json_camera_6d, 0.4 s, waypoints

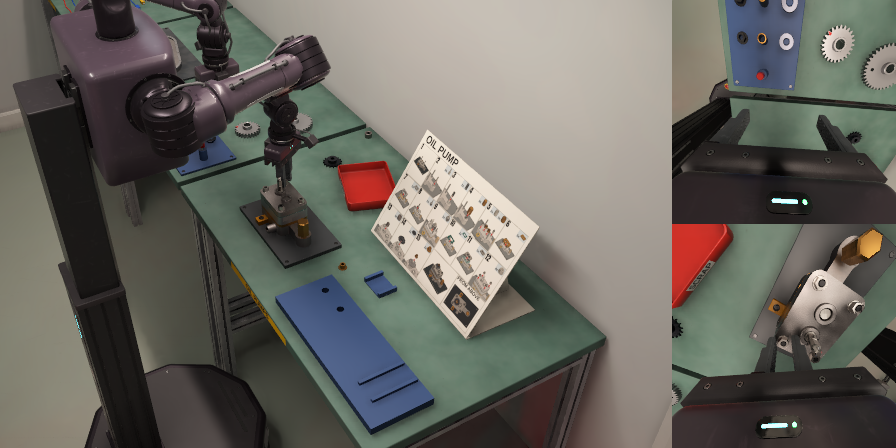R -132 -116 1990, 0 77 63, -43 57 -70, 21. L -315 -326 2111, 0 77 63, 87 -32 38, 98. Base. Camera 1256, 0 -77 -63
{"right": {"position": [-0.132, -0.116, 1.990], "rotation": [0.900, 0.272, -0.339, -0.435, 0.570, -0.697], "gripper": 0.021}, "left": {"position": [-0.315, -0.326, 2.111], "rotation": [-0.494, -0.550, 0.674, 0.869, -0.317, 0.379], "gripper": 0.098}, "base": [0.000, 0.000, 0.000]}

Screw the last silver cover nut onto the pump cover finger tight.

{"right": {"position": [-0.132, -0.116, 1.991], "rotation": [0.971, 0.148, -0.187, -0.238, 0.614, -0.753], "gripper": 0.000}, "left": {"position": [-0.314, -0.326, 2.110], "rotation": [-0.482, -0.555, 0.678, 0.876, -0.307, 0.371], "gripper": 0.098}, "base": [0.000, 0.000, 0.001]}
